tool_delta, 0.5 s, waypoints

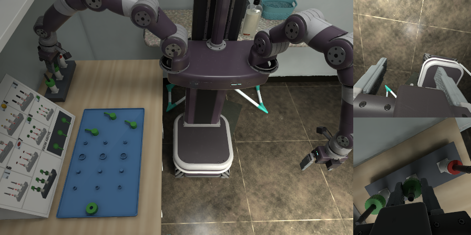R -558 733 814, -26 96 7, 24 0 97, 34. L 557 855 385, 0 100 0, -100 0 1, 94. Base. Camera 1633, 0 81 59, 100 -1 0

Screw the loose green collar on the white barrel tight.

R501498500478500579494 L500500500500500500500 B500500500
